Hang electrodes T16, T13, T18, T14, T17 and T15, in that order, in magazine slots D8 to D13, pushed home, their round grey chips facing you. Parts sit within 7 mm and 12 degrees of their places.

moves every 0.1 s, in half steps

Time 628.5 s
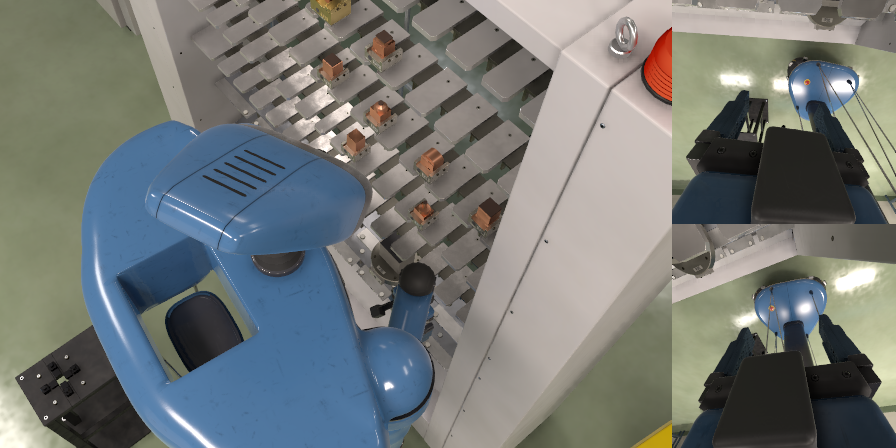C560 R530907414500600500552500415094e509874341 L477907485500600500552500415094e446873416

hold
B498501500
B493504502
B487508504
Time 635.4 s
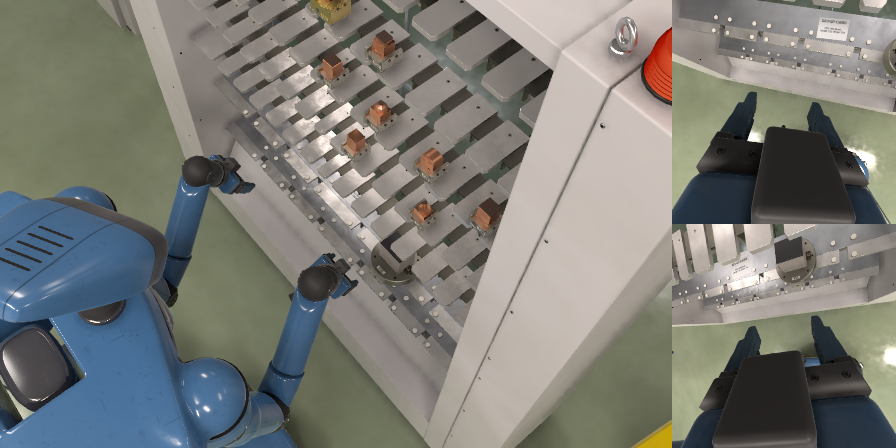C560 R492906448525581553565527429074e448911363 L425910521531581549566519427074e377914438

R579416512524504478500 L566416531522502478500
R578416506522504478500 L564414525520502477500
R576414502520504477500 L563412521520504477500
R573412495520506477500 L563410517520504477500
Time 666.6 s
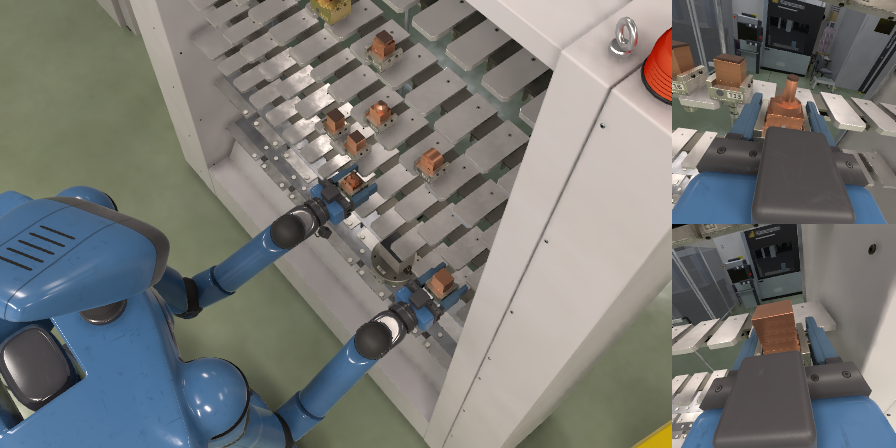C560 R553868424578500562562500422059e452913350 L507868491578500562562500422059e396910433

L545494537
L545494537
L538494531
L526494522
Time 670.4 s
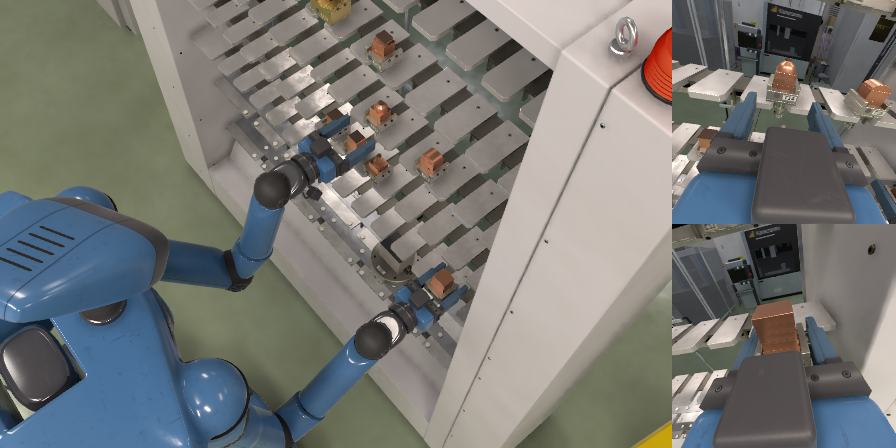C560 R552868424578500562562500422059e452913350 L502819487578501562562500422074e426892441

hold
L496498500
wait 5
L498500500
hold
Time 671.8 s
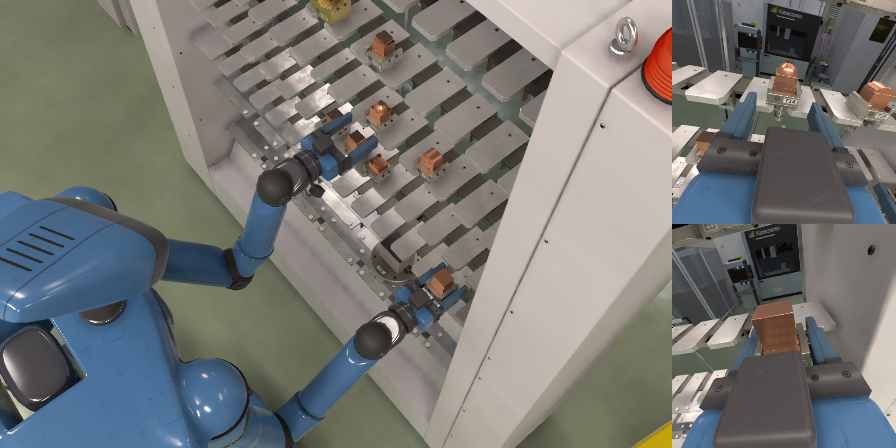C560 R552868424578500562562500422059e452913350 L504819489578500562562500422074e427891443

L542498535
L547498540
L547498540
L538498533
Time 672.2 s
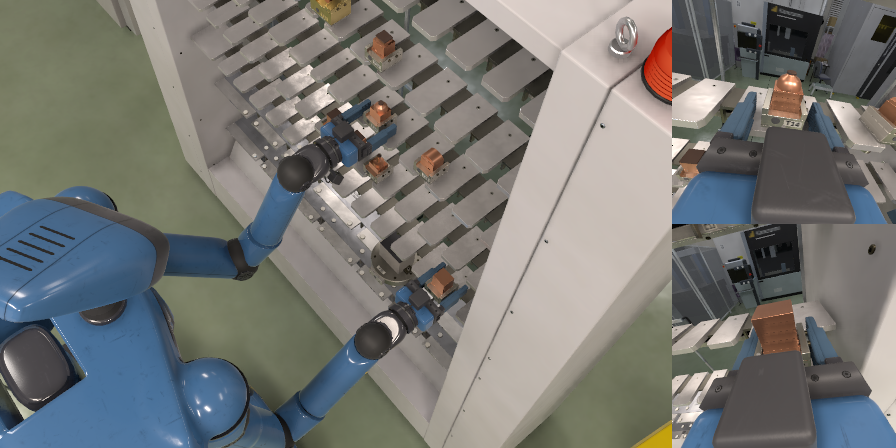C560 R552868424578500562562500422059e452913350 L515819498578500562562500422074e430887447

L528500524
L517500515
L508498507
L500498502
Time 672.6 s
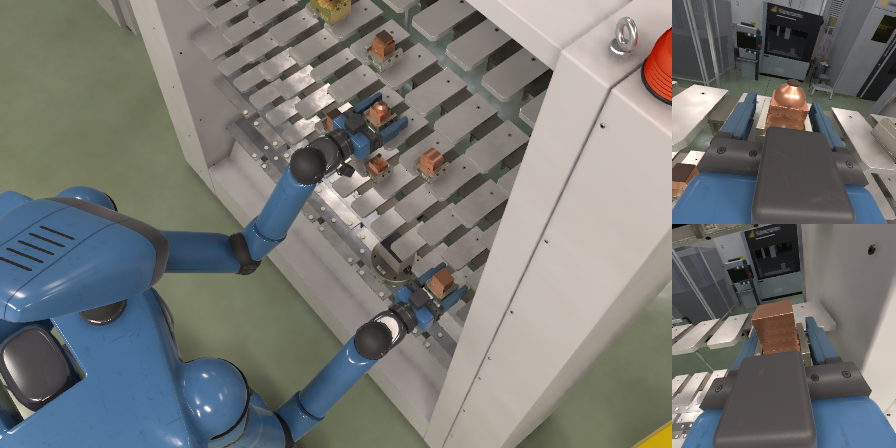C560 R552868424578500562562500422059e452913350 L520819502578500562562500422074e432885449

hold
hold
L498498498500500500466
hold
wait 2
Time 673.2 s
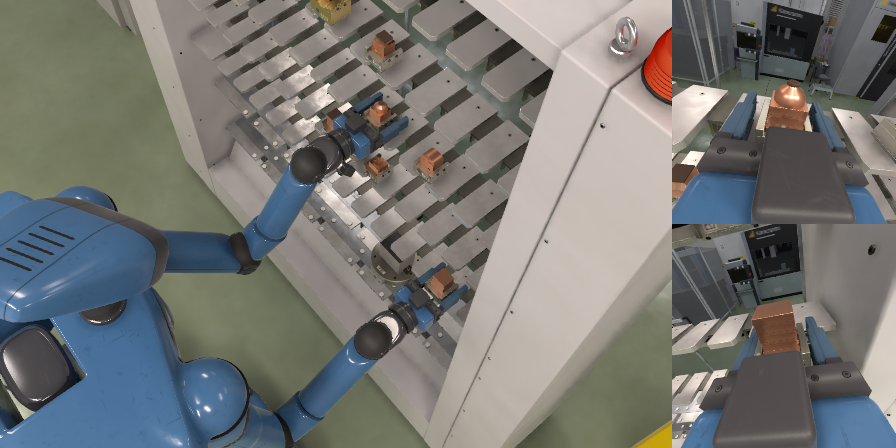C560 R552868424578500562562500422059e452913350 L520819502578500562562500422071e432885449

L496498500
hold
hold
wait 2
L494492500
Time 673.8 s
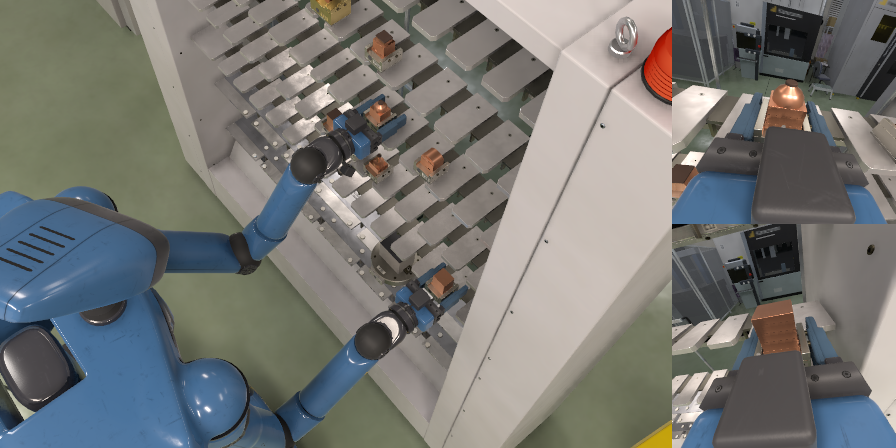C560 R553868424578500562562500422059e452913350 L520819502578500562562500422059e432885449

L492488497
L481486489
L470486478
L454486465
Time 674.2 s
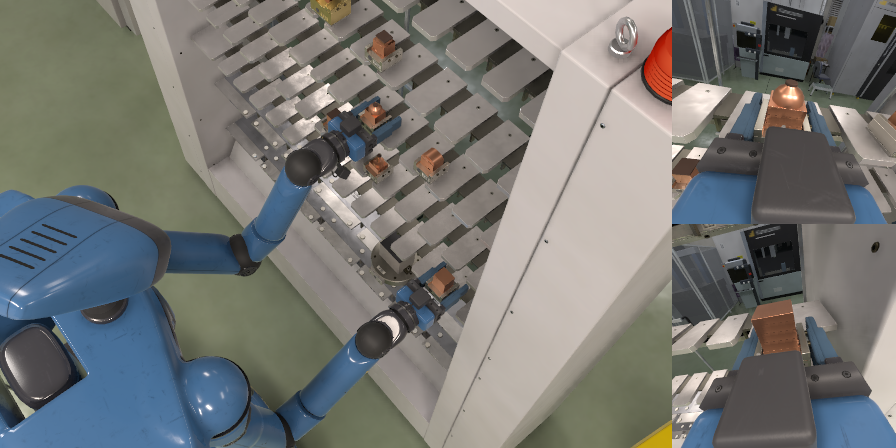C560 R553868425578500562562500422059e452913350 L516819499578501562562500422059e431886448

L443488454
L439488451
L443492454
L463504463
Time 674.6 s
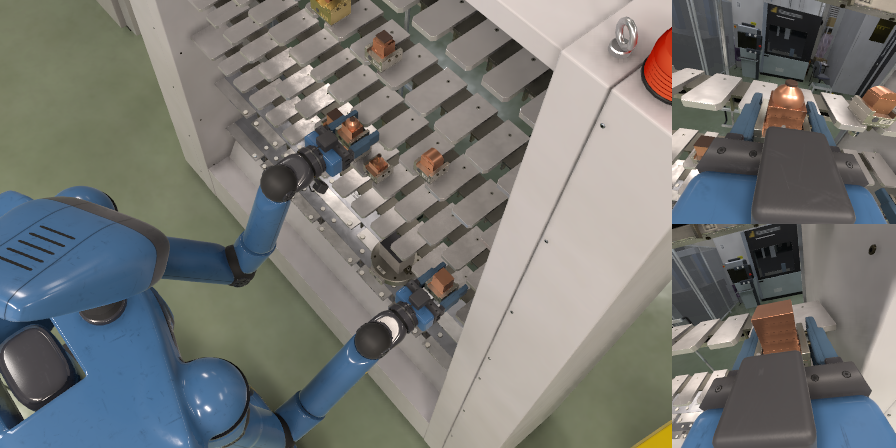C560 R553868424578500562562500422059e452913350 L504818490578500562562500422059e428890443

L484520473
L500542476
L510562473
L514574469
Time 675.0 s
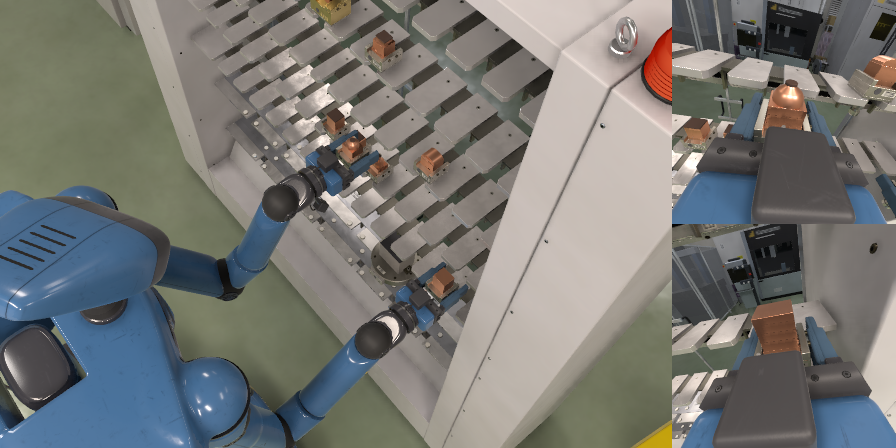C560 R553868425578500562562500422059e452913350 L506831484578500562562500422059e421897438

L514578469
L516580469
L518580471
L518582471
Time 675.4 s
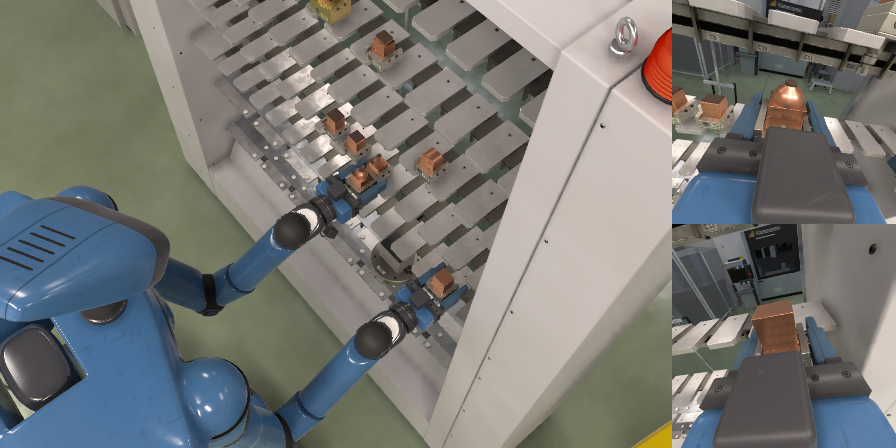C560 R553868425578500562562500422059e452913350 L510850478578500562562500422059e409905431

L516580469
L514570471
L512558475
L505538482
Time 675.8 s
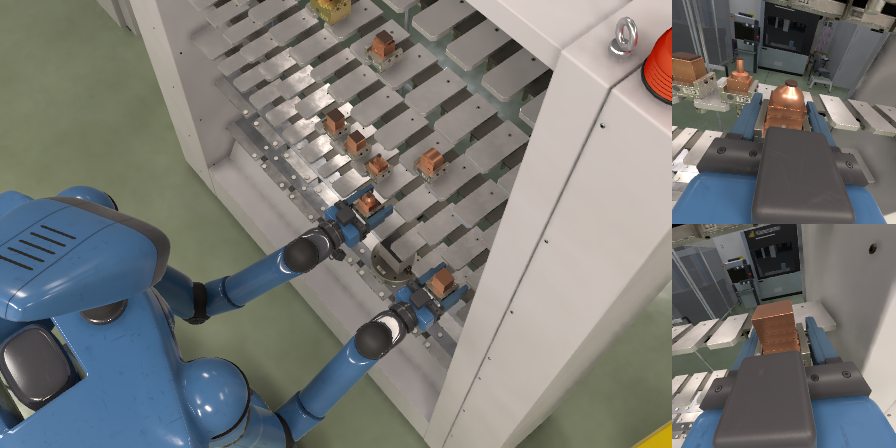C560 R553868425578500562562500422059e452913350 L514866473578500562562500422059e402909428

L501518490
L498504496
hold
hold
L496494498
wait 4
L494492498
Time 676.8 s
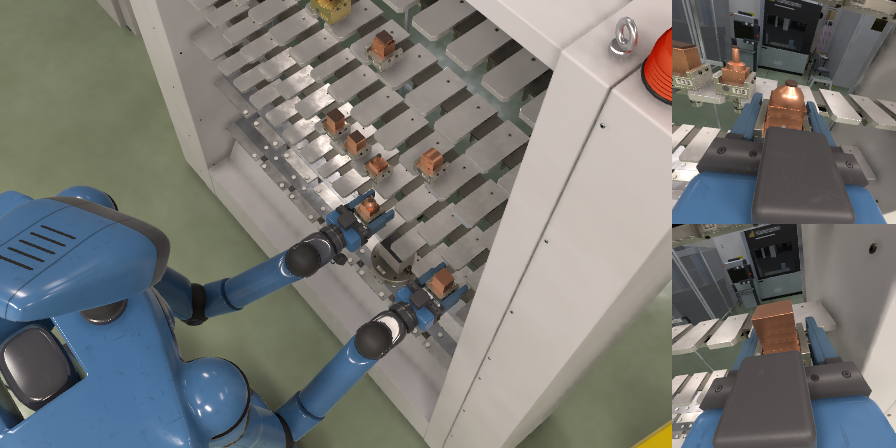C560 R553868425578500562562500422059e452913350 L515868472578500562562500422059e401909427

hold
hold
hold
L506494502
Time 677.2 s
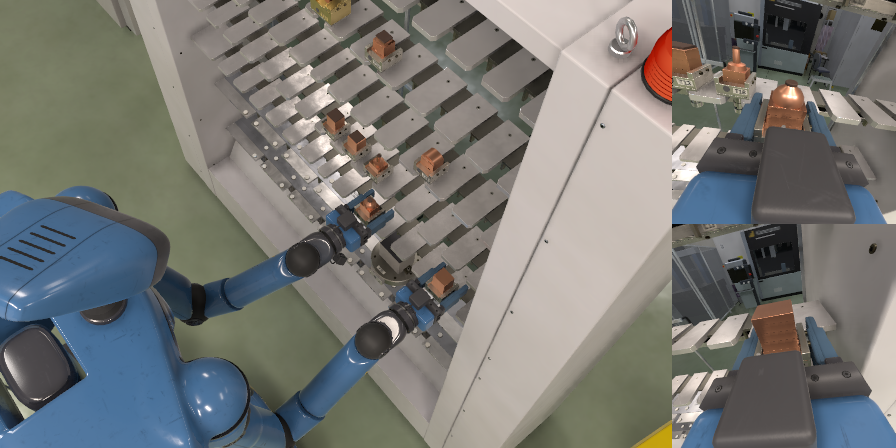C560 R553868425578500562562500422059e452913350 L515868472578500562562500422059e401909427

L517492511
L530492524
L540492533
L545492537
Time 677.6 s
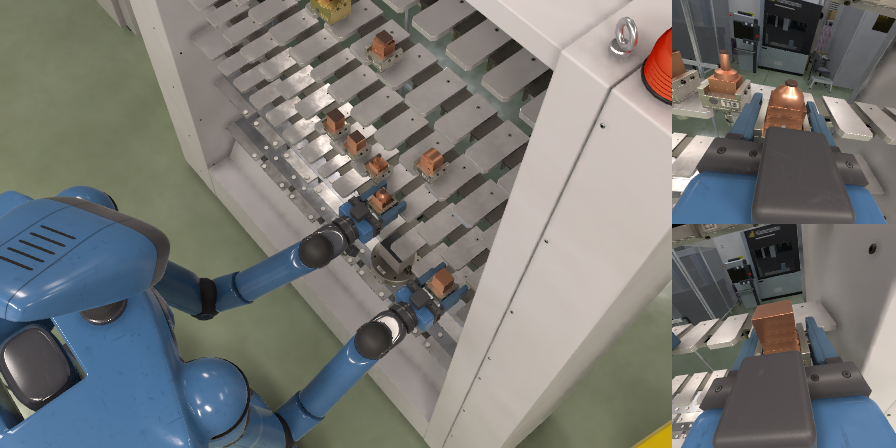C560 R553868424578500562562500422059e452913350 L523868479578500562562500422059e407907429

L545492537
L536494531
L526494522
L515496513
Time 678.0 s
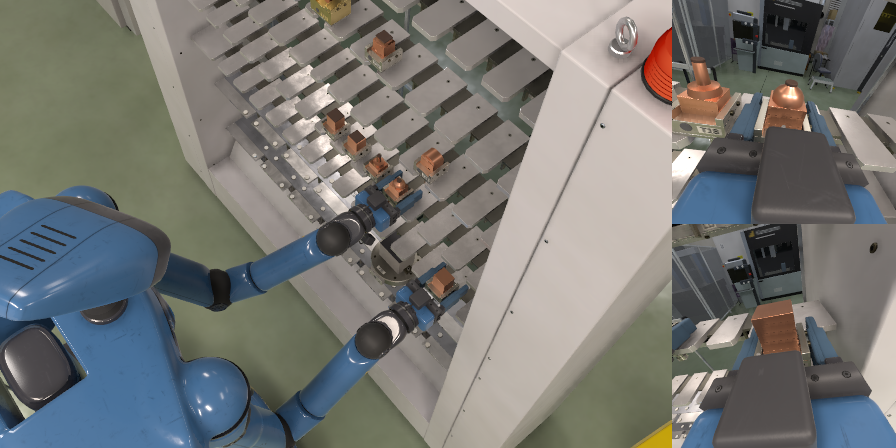C560 R553868425578500562562500422059e452913350 L532868486578500562562500422059e415902433

L508496507
L502498502
L500498500500500498514
L498498498500500498507
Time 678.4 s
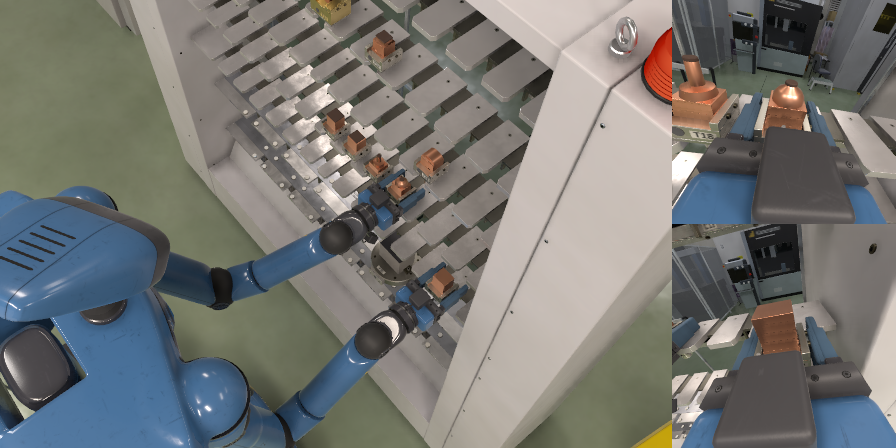C560 R553868424578500562562500422059e452913350 L533869486578500562562500422059e416901434

hold
L496502500
L498504500500500502500
hold
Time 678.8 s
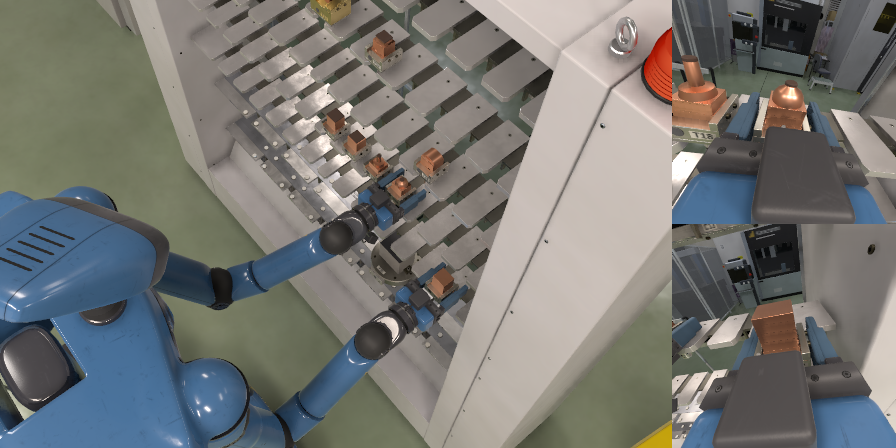C560 R553868424578500562562500422059e452913350 L533869486578500562562500422066e416901434

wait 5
L498500500
hold
hold
L487498491
